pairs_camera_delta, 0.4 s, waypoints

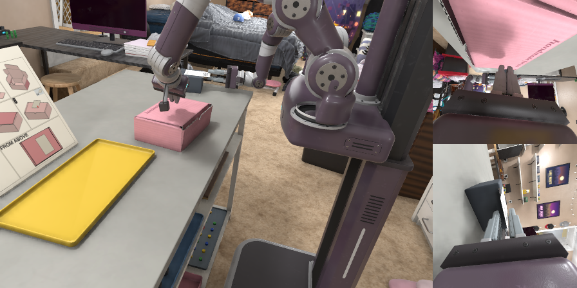R -27 -317 1444, -99 -11 0, 10 -88 -47, 20. L -130 -147 999, 0 28 96, -96 -28 8, 5. Base. Camera 1283, 10 -88 -47

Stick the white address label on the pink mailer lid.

R: position x=-9 y=+0 z=+0 rotation rx=+0.0 ry=+0.1 rz=-0.1 grip=+1 | L: position x=-55 y=-3 z=-13 rotation rx=+0.0 ry=-0.1 rz=+0.0 grip=+2 | base forward=+0 left=+0 turn_left=+0.0
